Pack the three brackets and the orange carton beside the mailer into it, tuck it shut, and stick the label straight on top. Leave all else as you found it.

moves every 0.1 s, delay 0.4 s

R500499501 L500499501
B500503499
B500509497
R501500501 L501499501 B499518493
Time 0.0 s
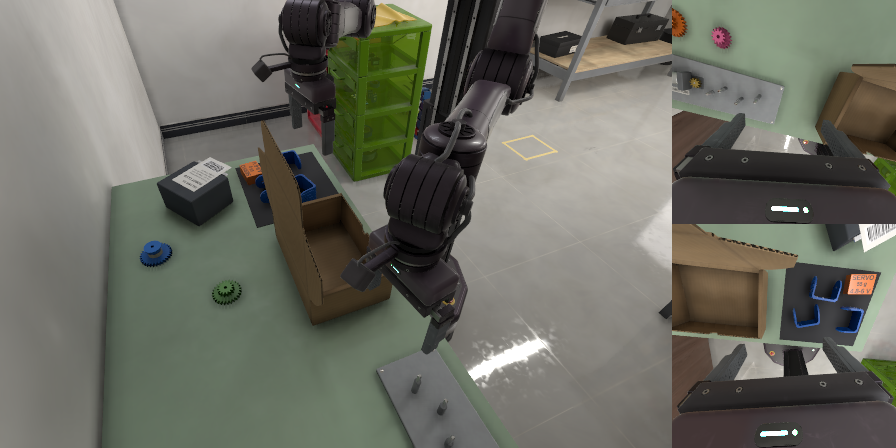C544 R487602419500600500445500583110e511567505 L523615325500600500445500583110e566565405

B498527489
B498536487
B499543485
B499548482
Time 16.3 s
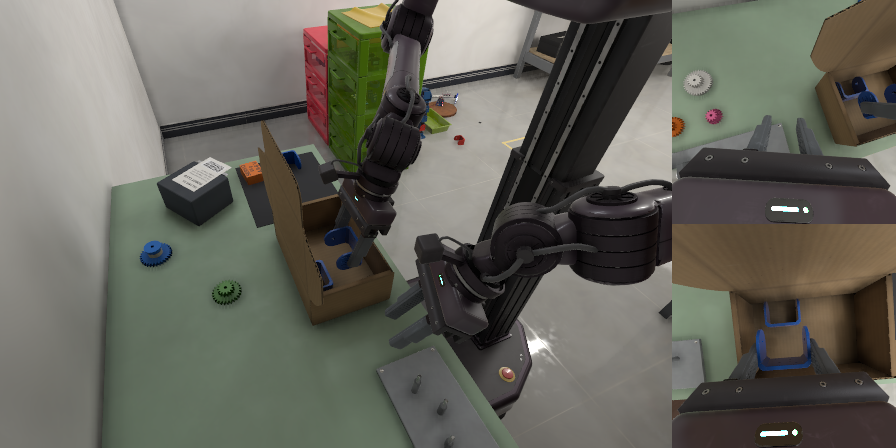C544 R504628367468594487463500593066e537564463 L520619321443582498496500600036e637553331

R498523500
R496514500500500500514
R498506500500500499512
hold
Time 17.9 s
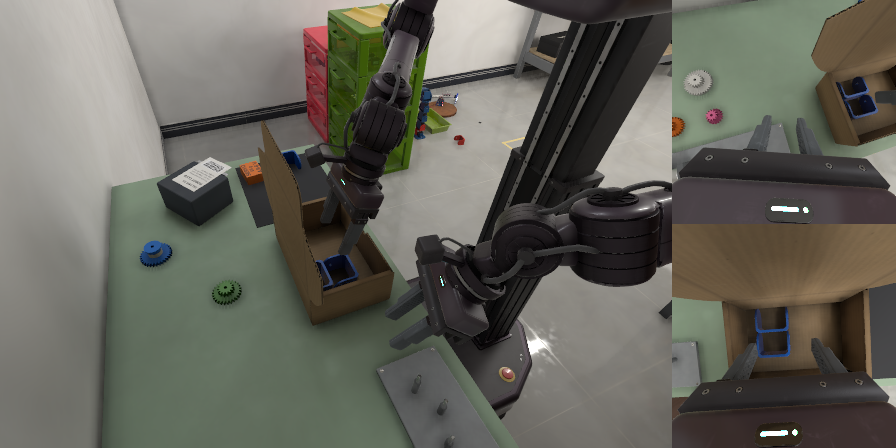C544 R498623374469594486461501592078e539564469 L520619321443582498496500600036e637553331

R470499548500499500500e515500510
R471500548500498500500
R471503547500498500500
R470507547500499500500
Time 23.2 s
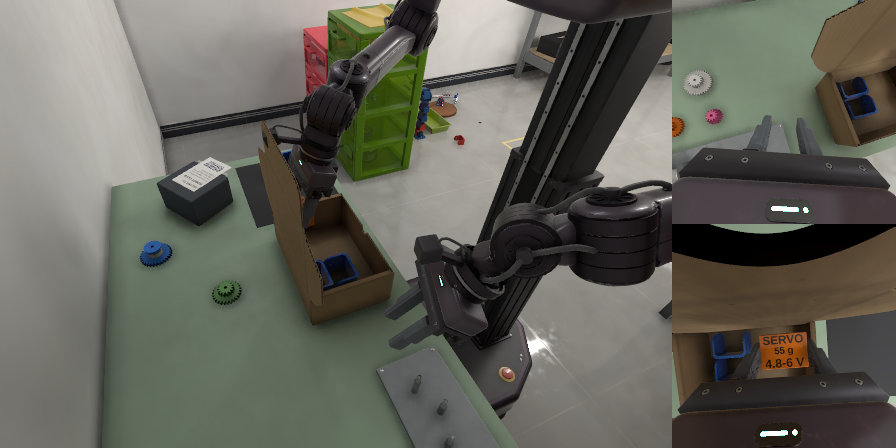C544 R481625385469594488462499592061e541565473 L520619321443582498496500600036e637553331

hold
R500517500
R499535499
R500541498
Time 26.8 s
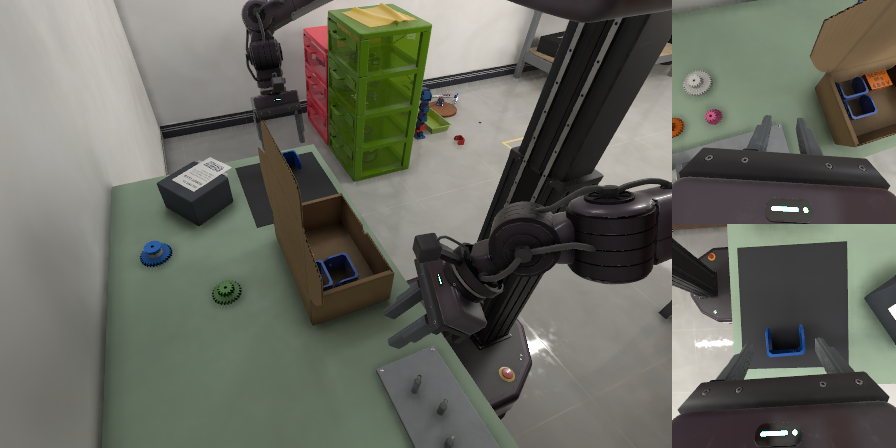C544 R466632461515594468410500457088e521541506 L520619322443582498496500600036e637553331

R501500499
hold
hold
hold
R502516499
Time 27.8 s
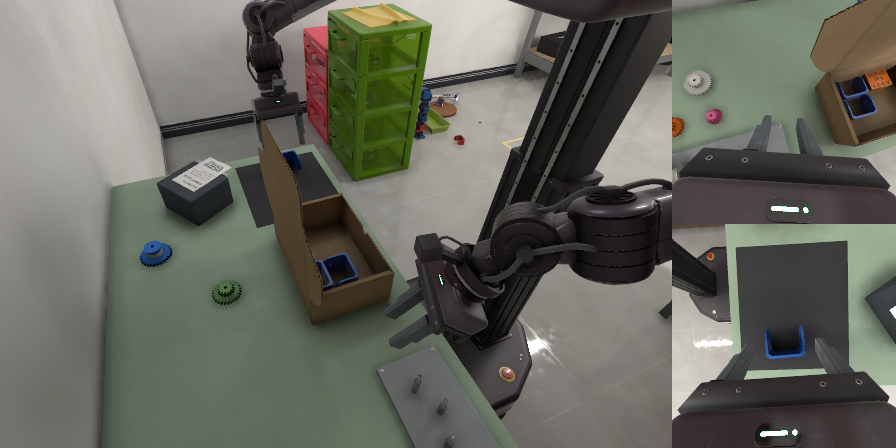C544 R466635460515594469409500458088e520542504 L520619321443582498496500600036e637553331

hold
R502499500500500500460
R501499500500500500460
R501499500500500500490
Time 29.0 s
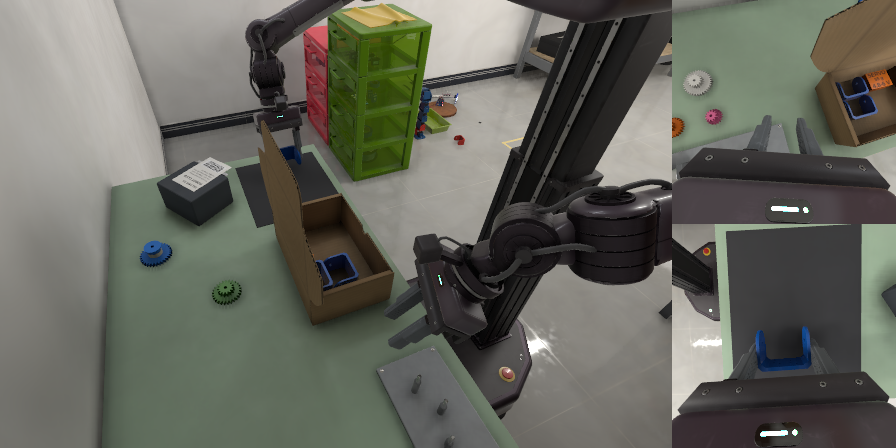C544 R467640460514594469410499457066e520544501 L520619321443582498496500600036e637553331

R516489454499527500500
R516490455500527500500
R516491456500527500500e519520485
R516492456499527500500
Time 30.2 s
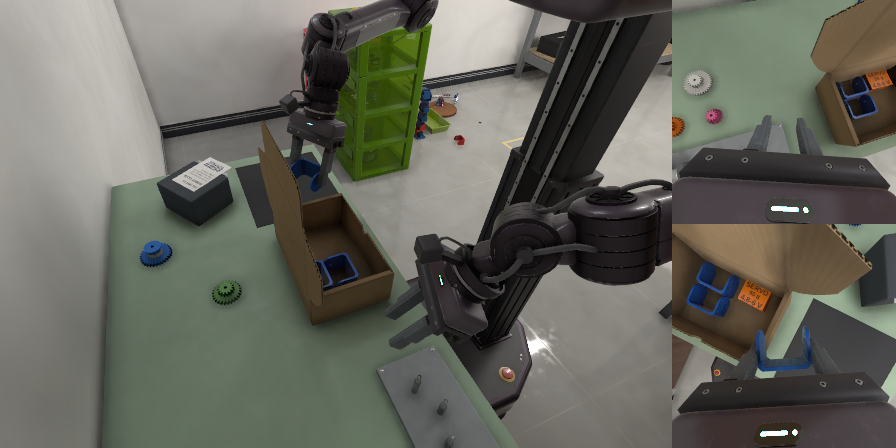C544 R486621409478594474422500563066e544558495 L520619321443582498496500600036e637553331

R510505479499515501500
R503501494
R501500502500500500500
hold
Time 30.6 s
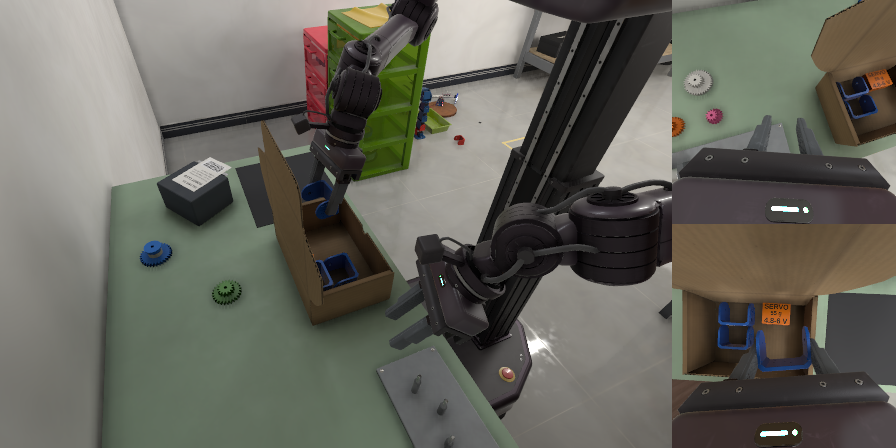C544 R493621390470594485454499589066e542562484 L520619321443582498496500600036e637553331

R501499501
hold
hold
hold
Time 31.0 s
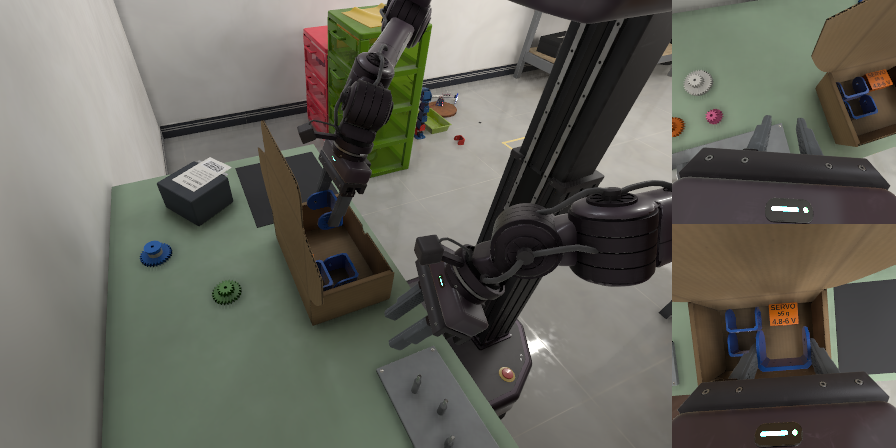C544 R495622387468594487462499592066e538562480 L520619321443582498496500600036e637553331

R500499502
R500499502
hold
hold
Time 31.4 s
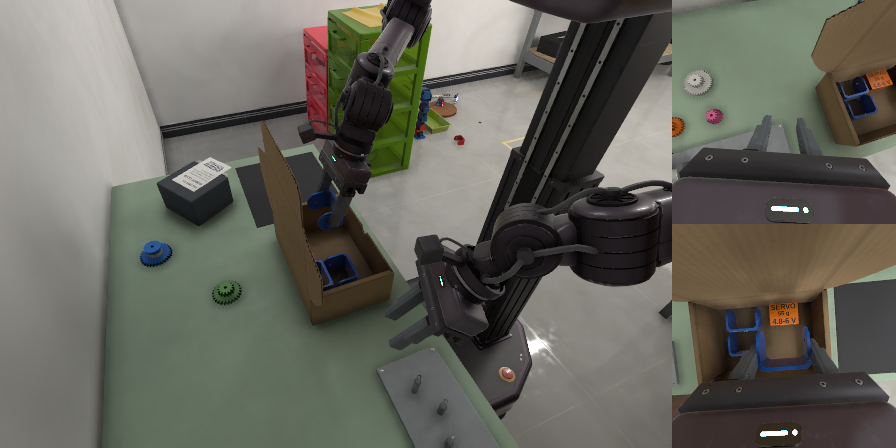C544 R495622386468594487462499592066e538562480 L520619321443582498496500600036e637553331

R499512502
R499525502
R500531502499501500500
R500530502
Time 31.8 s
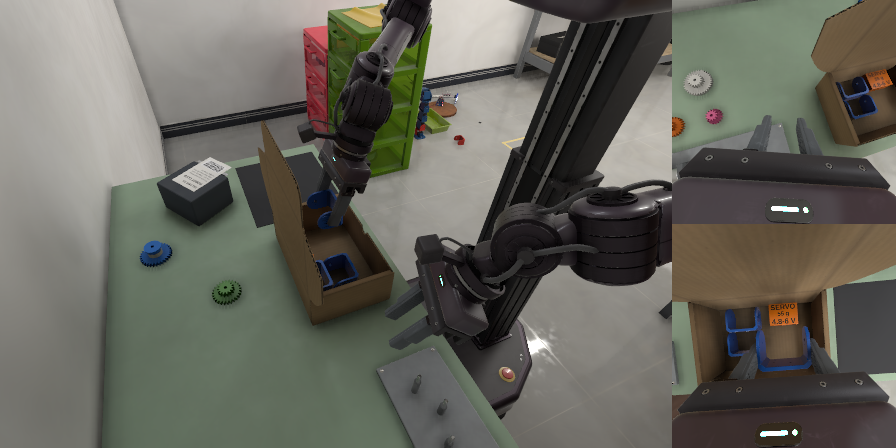C544 R495622387468594487462499592066e538562480 L520619321443582498496500600036e637553331

R500530502
R499529501
R497523500e494500492
R496515500500500500514e495500492
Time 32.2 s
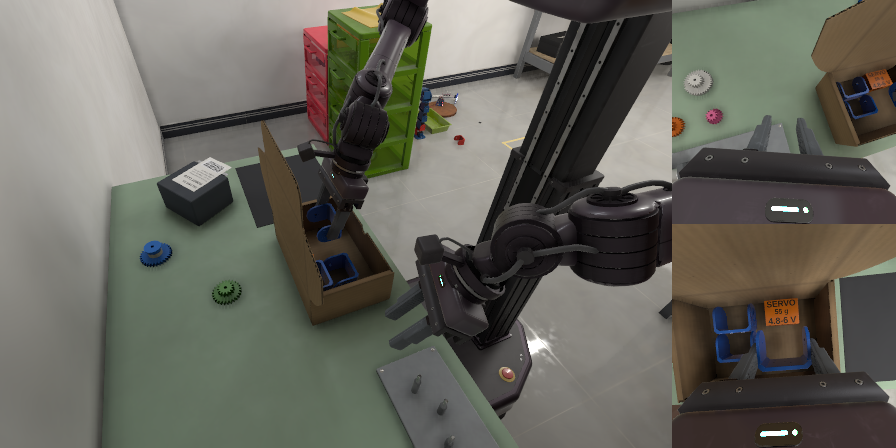C544 R494633387468594487463500593066e536562479 L520619321443582498496500600036e637553331

R497507500500500500511e498500495
Re500501498
hold
hold
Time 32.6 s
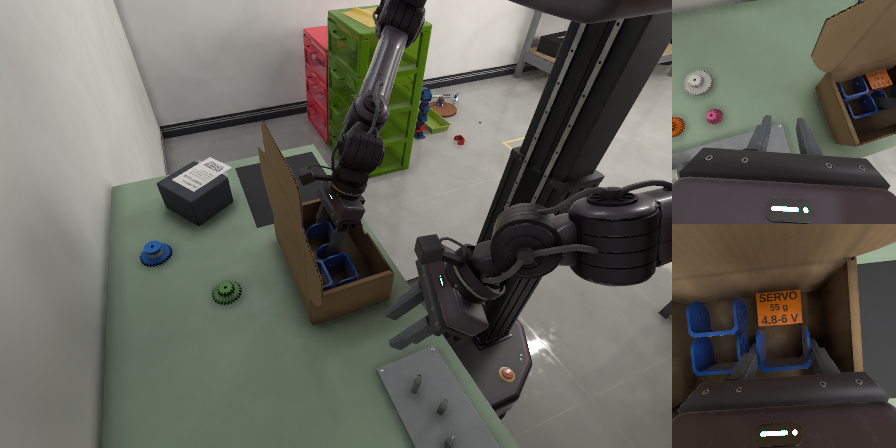C544 R493645387468594487462500593066e534562476 L520619321443582498496500600036e637553331

R500499501
R500496501
R501477501
R502457501499498500500
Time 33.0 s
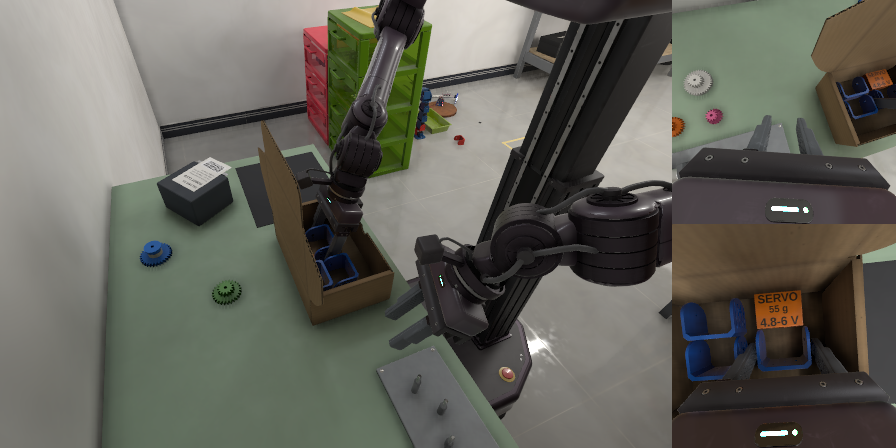C544 R493646387468594487462500593077e534562475 L520619321443582498496500600036e637553331

R501448504498490501500
R499449511496481501460e513497524 L499497501500502501500
R496461526495475502500 L491486500502512503500
R494474541494471503500 L482474499505522506500
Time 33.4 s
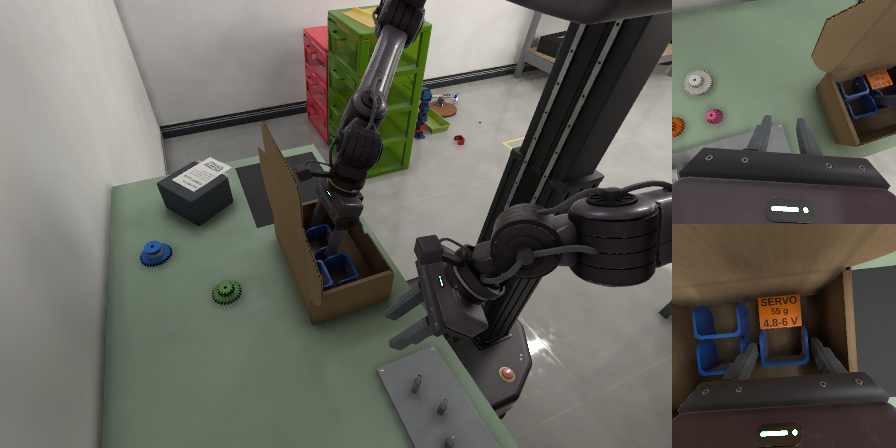C544 R493639387468594487462500593077e534562477 L520619321443582498496500600036e637553331

R494481547494469503500 L479470501507526507500
R495483548494469502500 L479469505508527507500
R495482548494470502500 L478468509508527508500
R493480545494470502500 L478468513508527509500
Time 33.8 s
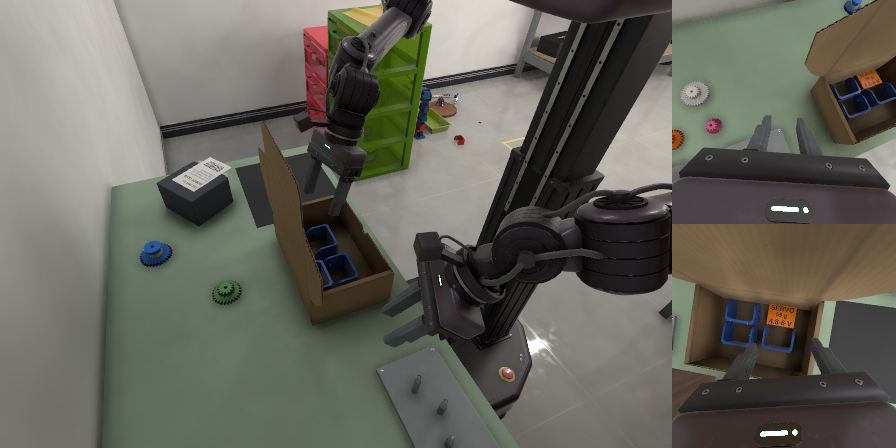C544 R492620394472592472436504577076e539560488 L517615321440580507508498600036e636553329

R481476529494469502500 L478468517508526510500
R467473512494469502500 L478468520508526511500e455487476
R459472499494470502500 L478469522508526511500e454479473
R458475493494471502500 L479471522508525511500e453475476
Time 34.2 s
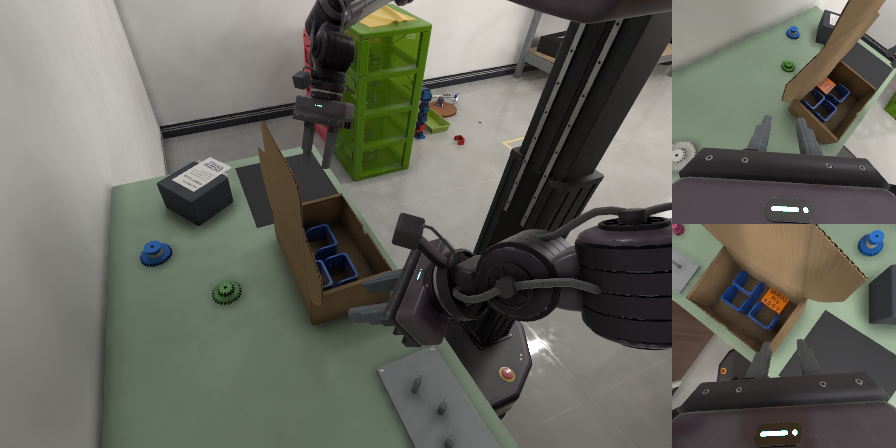C544 R489612414486587453409506540037e539548509 L507602323440570540547491587036e622550316

R460479486494471502500 L480472524508524512500e451475483
R464484481494473503500 L483473525507522512500e450476490
R477490486496482502500 L490481517504514508500e466483495
R492495495499493501500 L498492507502505503500
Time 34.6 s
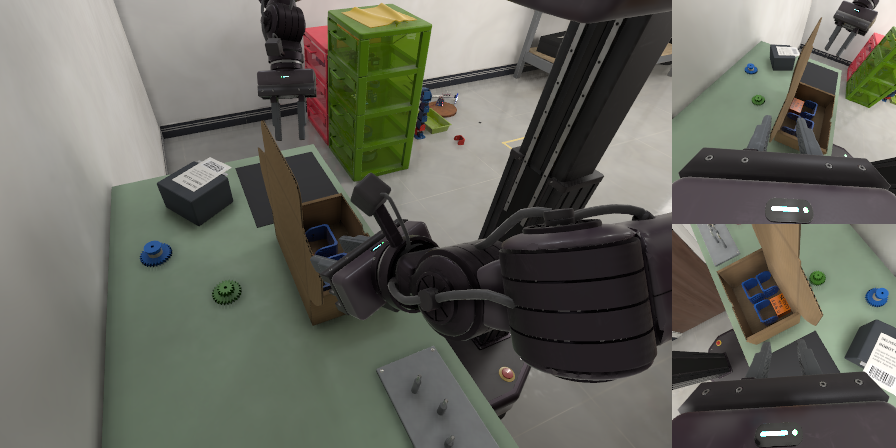C544 R474601418507582444400505494037e525540510 L497588332452554569579492561036e604545305

hold
L504498502500500500500
hold
R500501499 L499500501
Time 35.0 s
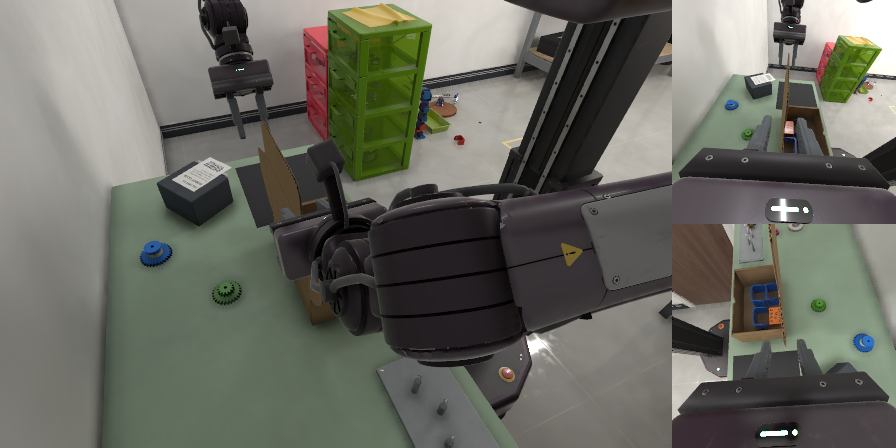C544 R461596412524579443407501463037e506536492 L490580340465543584592500538036e586535300

R503511492e497499497 L495505512e494500502
R509522484e498499497 L491510526499500500500e492503505
R510521485e498500496 L493510527
R508513490499501501463e498500496 L496506518500500500464
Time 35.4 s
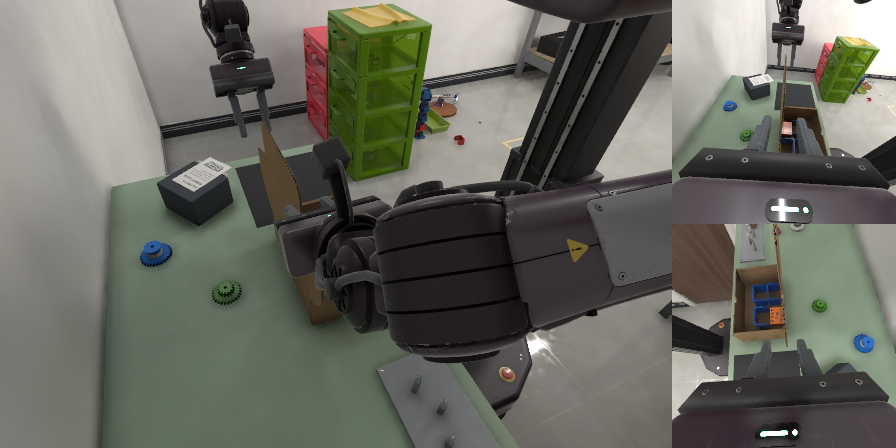C544 R461595412524579443407500462037e505536492 L491579340466542584593500538036e586535300

R505506496 L499503509
R503502499500500500500
R501500500
hold
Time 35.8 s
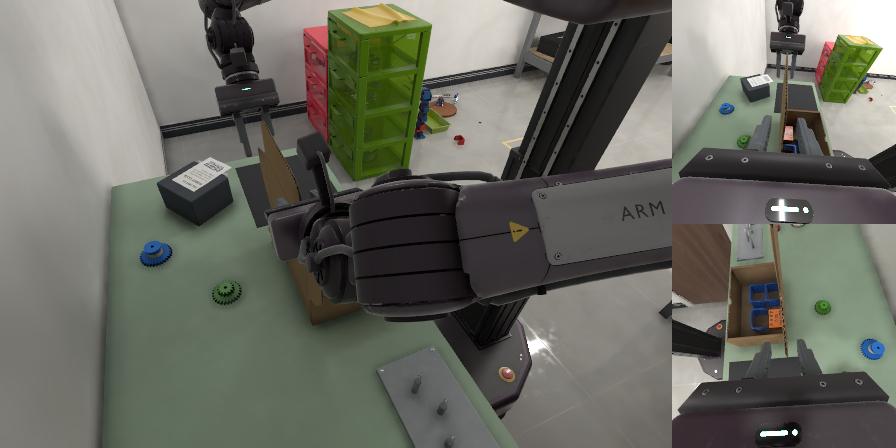C544 R464602407524579443407501462037e505536491 L487583348466543584593500538036e584537301

hold
hold
hold
L503499501499500501500
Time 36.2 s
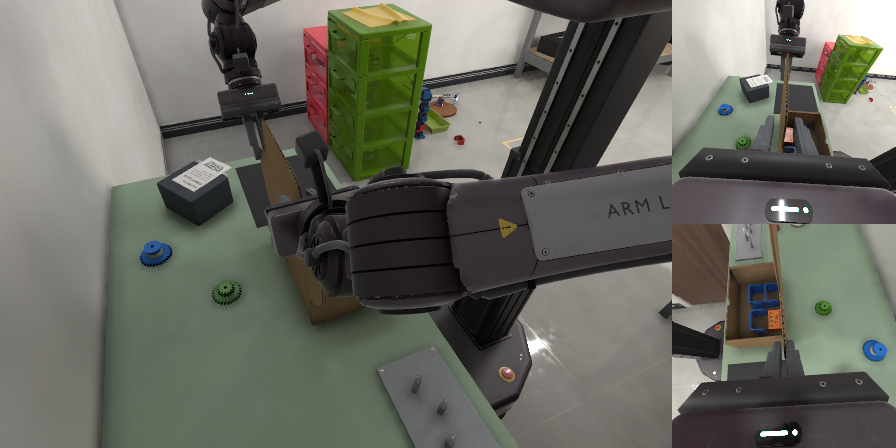C544 R464604406523579443407500463003e505536491 L487584350466542584593500538020e583537302

R503499501500500502500 L507500503496500511500
R504499502499500503500e502498507 L513500505491500524500
R506499502498500504500 L518502506486500534500
R505499502498500504500 L519504507484500541500
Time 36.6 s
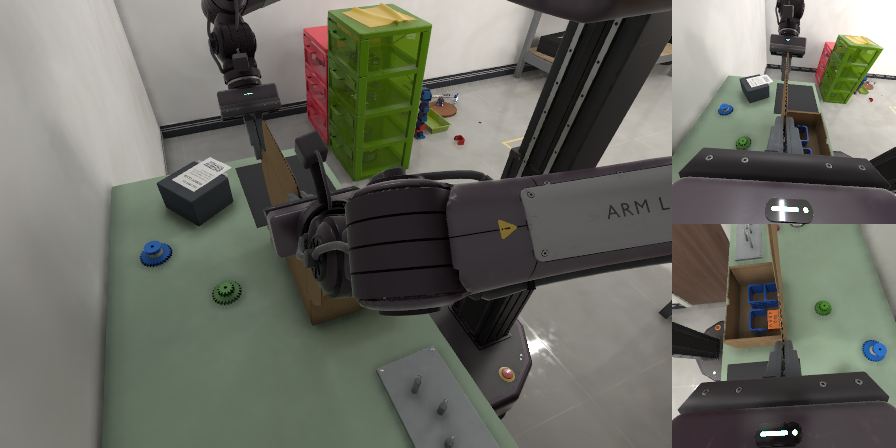C544 R464604406523579443407500463002e505536491 L486584350466542584593500538002e583537302

R505498501499500504500 L518508506483500545500
R504498501499501503500 L516511506482500547500
R504499501498501503500 L514514506481500548500
R504500502498500503500 L512516506481500547500
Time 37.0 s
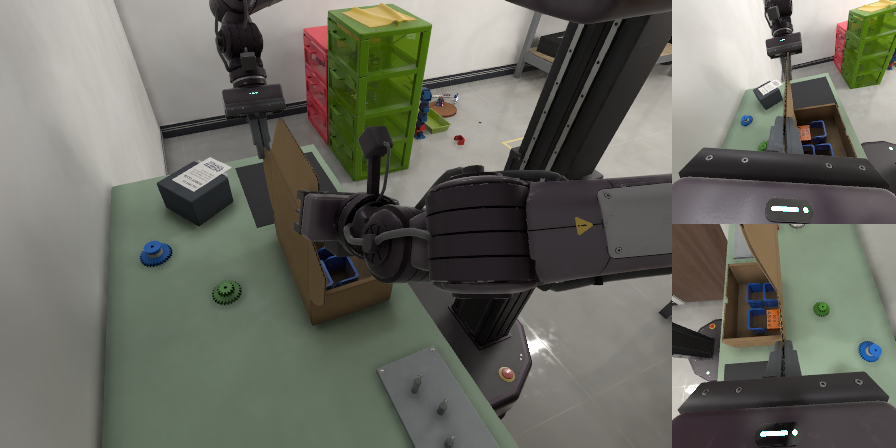C544 R466604406519579441407494462002e507536495 L492585352450539577585541534002e598540301

R504499501498500502500 L508516504482500546500
R503499501499500502500 L504516503482500545500
R503499501499500502500 L502515502483500543500
R503499501 L500514502484499540500
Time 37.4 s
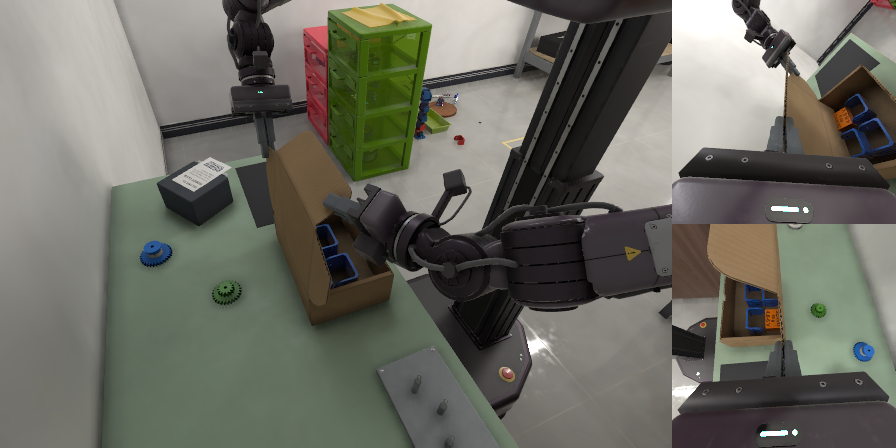C544 R467604407513578439408487463002e510536499 L498589355430516569536592515002e616541303

R503499501499499501500 L498512501485499536500
L497509501488500529500
R502499500 L499503501496500508500
L504496503506499483500
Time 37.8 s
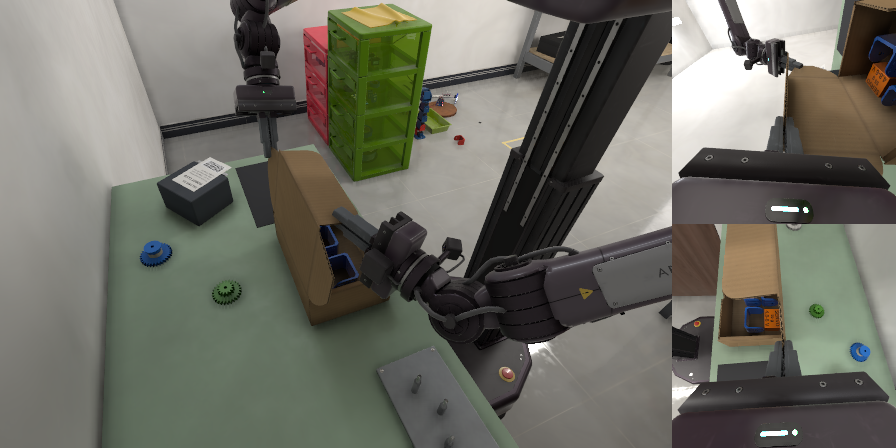C544 R468604407510578438408483464002e512536502 L500596355429486569471595489002e613548309

L506490503513499467500
L506487503516500460534
L503486502516501460500
L501486501515500462500
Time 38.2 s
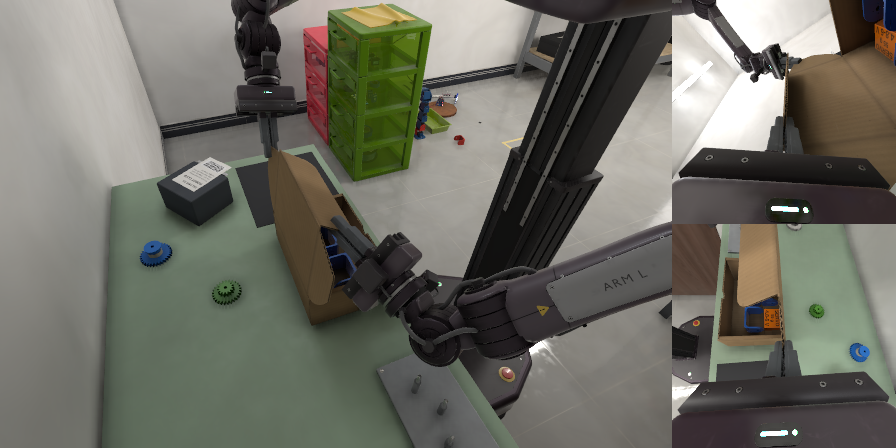C544 R468605407510578438409483463002e512536502 L499598355433476571449583479002e603552313

R501499498500500500500 L500489500513500468500
L502491497510500475500
L511489487507500481500
L521488476506500485500
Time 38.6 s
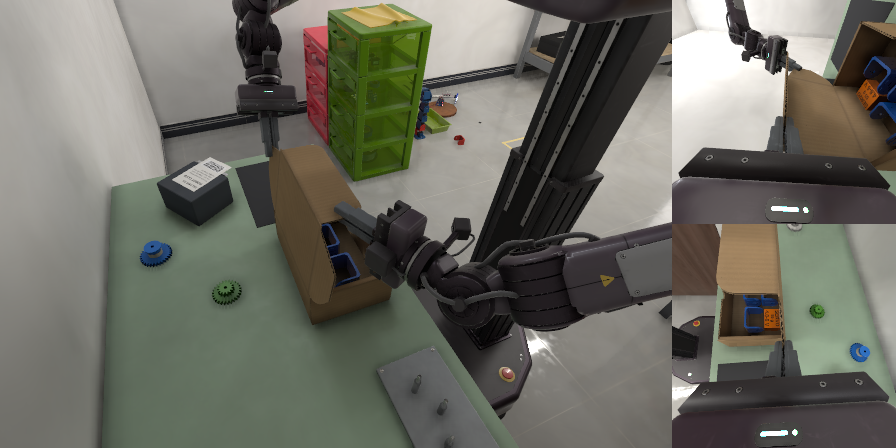C544 R469604408510578438409483463002e513536502 L501593356427502568504600502003e617546308

L518494472503497481500
L508503474500494474500
R500500501 L501507475499491470500
L498508474499491469500
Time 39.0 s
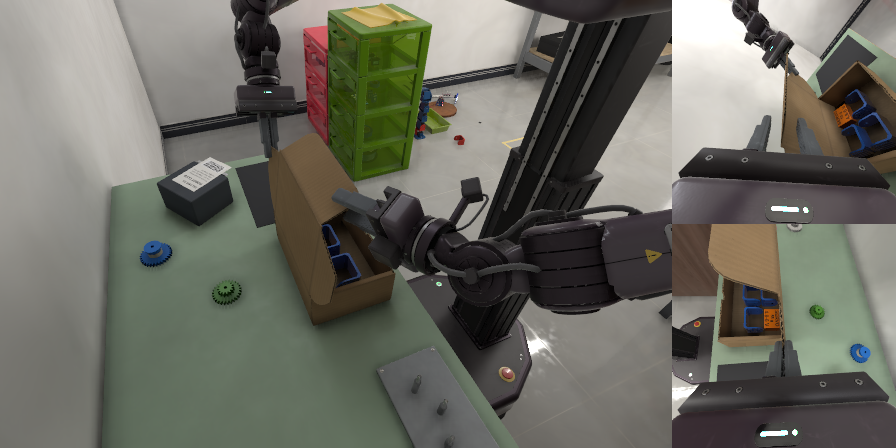C544 R468604407511577438409483463002e512536502 L503588352430519569540590516036e621539303

L497508475499491468500
L496508476498491468500
L493509480498491468500
L490509485498491469500
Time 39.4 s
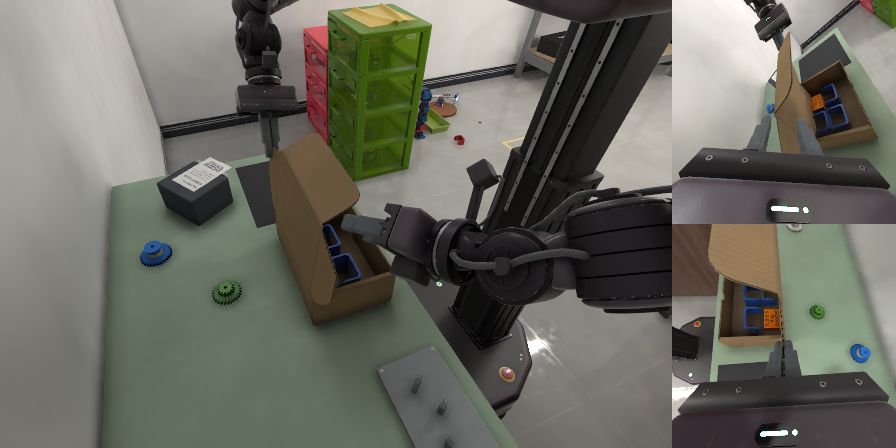C544 R469604407511577438409483463002e512536502 L507589342434541563566572522036e623530297

R501499501 L492505492499494479500
L497501498499498492500
hold
hold
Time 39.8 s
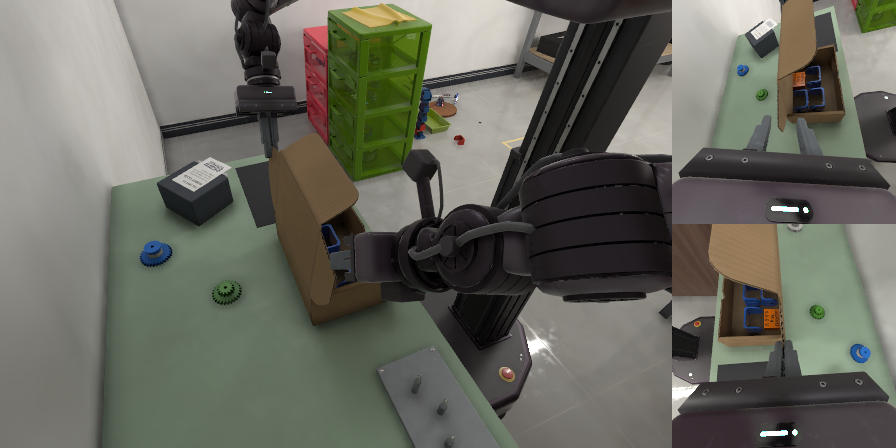C544 R468604407511578438409483463002e512536502 L504594330456572554589529534036e611530295

hold
hold
hold
R501500500 L500499501
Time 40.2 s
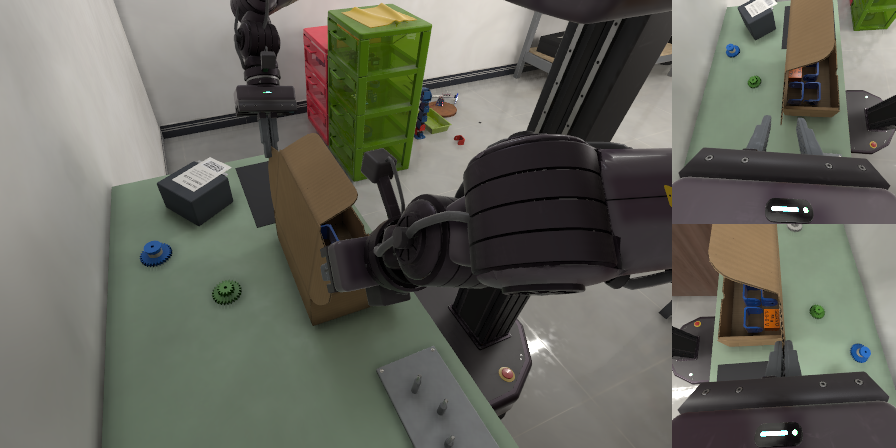C544 R468604407511578438409483463002e512536502 L502595329464578552591517537036e601532295

hold
R502499501 L501499501
hold
hold
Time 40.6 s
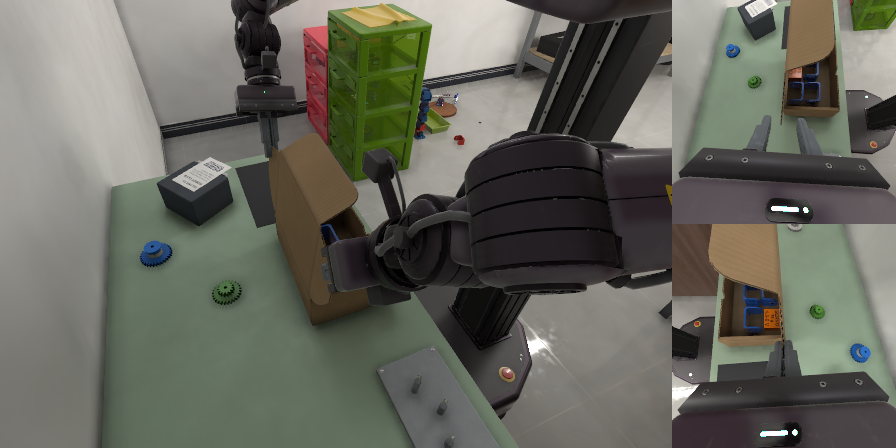C544 R468604407511578438409483463002e512536502 L502595329464578552591517537036e601532295

L495514508
L489527515501501500500
L490523515
L494512510500500500464
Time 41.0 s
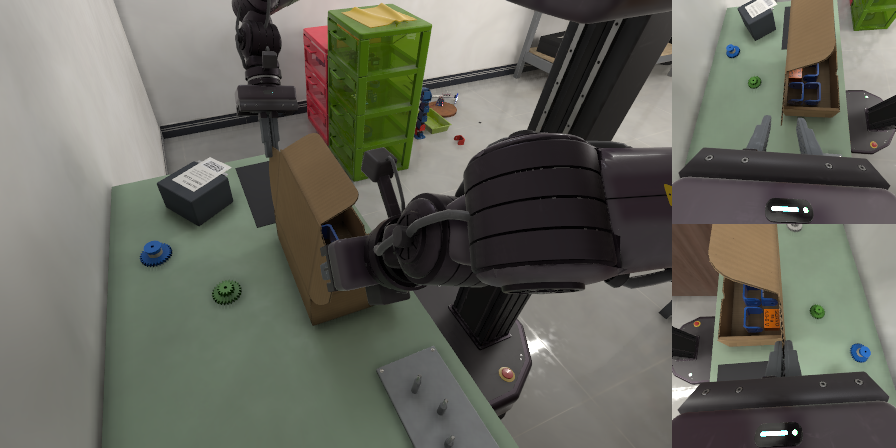C544 R469604407511578438409483463002e513536502 L502595329464578552591518537036e601532295

L498505505499500500500
hold
hold
hold
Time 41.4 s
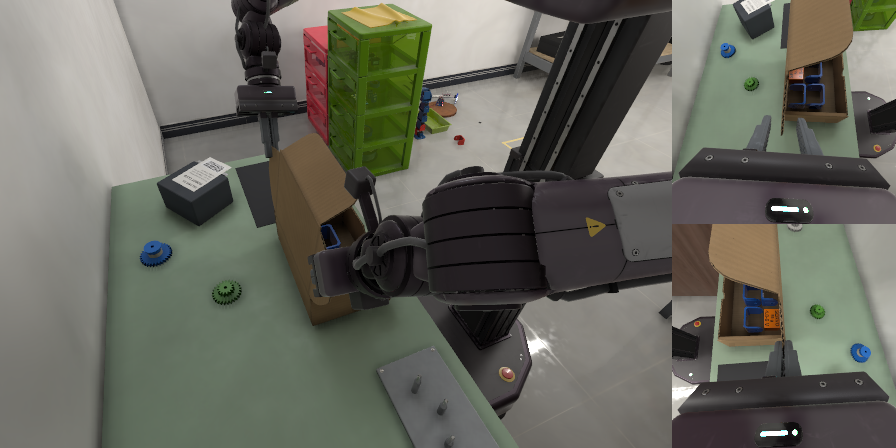C544 R468605407511578438409483463002e512536502 L498604334465577553592517536036e596536298

hold
R502500500500502500500 L502500501500498500500
R507500501498512500500 L505501502502489501500
R512501502496523499500 L510502505504478502500
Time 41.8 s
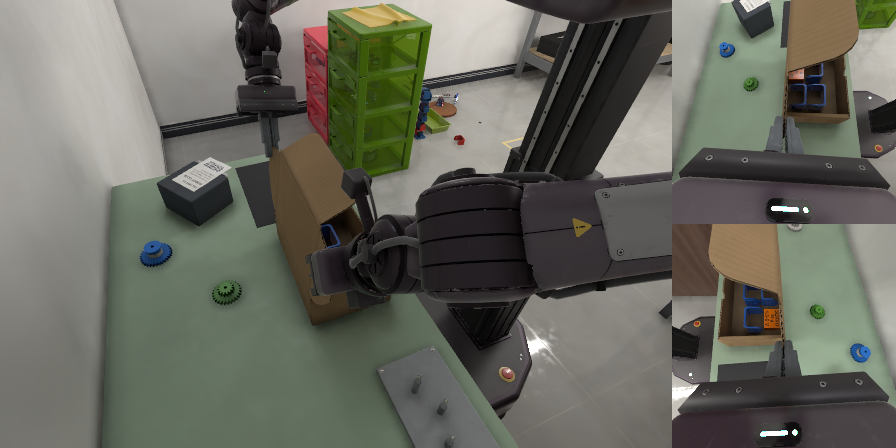C544 R469604407511578438409483463002e513536502 L498605335465578552592517536004e595537299

R516502502495528499500 L513502508504472502500
R516502500495529499500 L512503509505471502500
R516503498494528501500 L510504510505472505500
R516504497492528503500 L510505512504473507500
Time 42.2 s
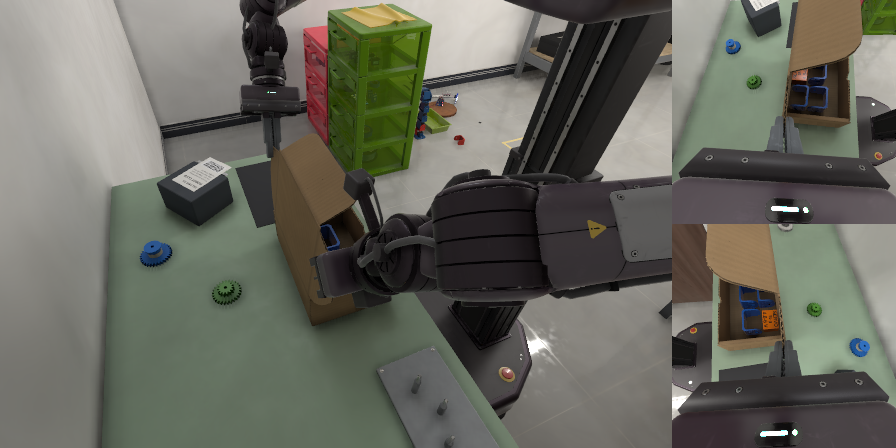C544 R470605407503576435405483475002e515536505 L498605335458576549587517547002e599537299

R517504496492528503500 L510505514504473507500
R516504495492528502500 L509506515505472507500
R514503494491527500500 L508505515506473506500
R513503494491526499500 L506505515506474505500
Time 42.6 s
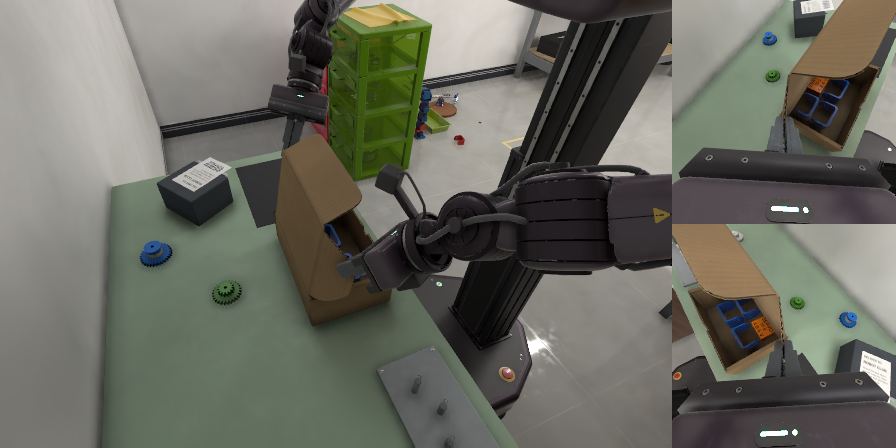C544 R476606408474570434403482519002e530537516 L503606338436570531558517580002e618539302

R512502492492527499500 L503504514507474504500
R511502491491528498500 L502503514507473504500
R509501490491527498500 L501503513507473504500
R508501490492525499500e527524456 L501503512507475504500
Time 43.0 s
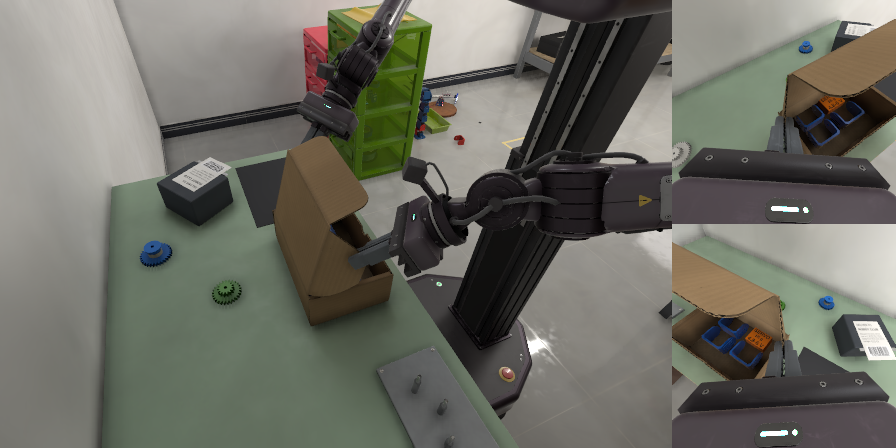C544 R483608406446562443421485559002e547544516 L507608344422562505518514597002e631545314

R509503492492521501500 L503505511505479506500
R510506495491516505500 L506508510502484510500
R511510501492508511500 L510513507498492514500
R512513505493501516500 L513517505495498516500
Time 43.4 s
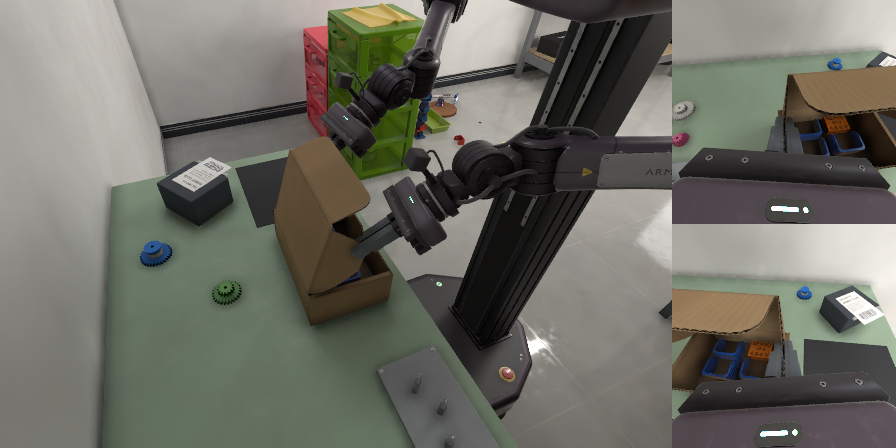C544 R487609403427557462451496587002e564556502 L507609349421558478476504597002e633556335

R512516506494498518500 L513519503492501517500
R511517505494498519500 L511520503492501517500
R509517504495498518500 L510520501491502516500
R507515504496497516500 L509518500491503514500
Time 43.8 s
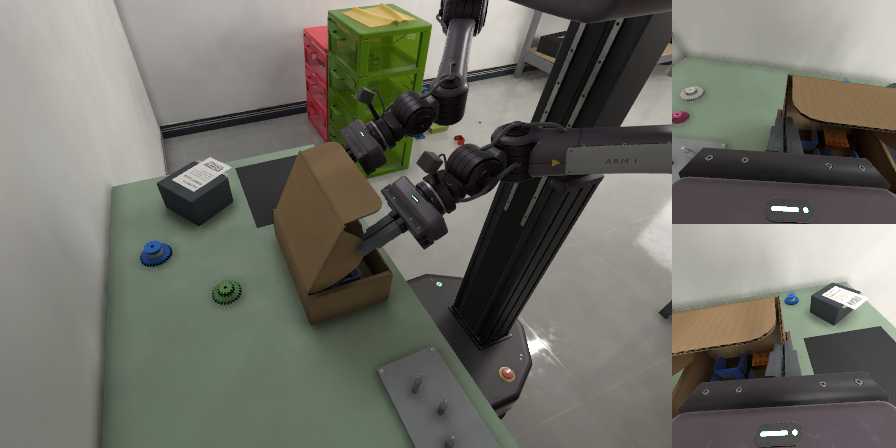C544 R491612402415543470468503595002e572561490 L509613353417542464459497591002e632561349

R504509503498497510500 L506511500495502507500
hold
L502502500500499499500
R502499500
